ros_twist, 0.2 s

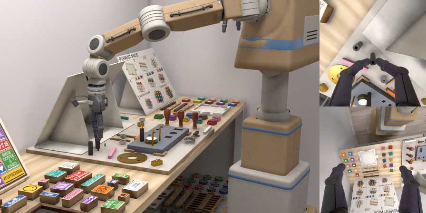R 287 -194 401, 0 0 -100, 0 100 0, 126, tips 0 -74 146, 0 74 147. L 427 545 68, 0 0 -100, 83 -55 0, 11, tips 0 14 145, 0 -13 146. Base. Camera -598 1701 540, 54 -81 -23, -83 -56 1

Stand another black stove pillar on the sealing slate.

right_twist: {linear: {x: 0.000, y: 0.000, z: 0.000}, angular: {x: 0.00, y: 0.00, z: 0.00}}
right_gripper: {position: 0.126}
right_thumb: {thumb_x: 0.000, thumb_y: 0.000, thumb_z: 0.000}
right_index: {index_x: 0.000, index_y: 0.000, index_z: 0.000}
left_twist: {linear: {x: -0.008, y: -0.003, z: 0.098}, angular: {x: 0.00, y: 0.00, z: 0.00}}
left_gripper: {position: 0.000}
left_thumb: {thumb_x: 0.000, thumb_y: 0.014, thumb_z: 0.004}
left_index: {index_x: 0.000, index_y: -0.023, index_z: 0.009}
cmd_vel: {linear: {x: 0.000, y: 0.000}, angular: {z: 0.00}}
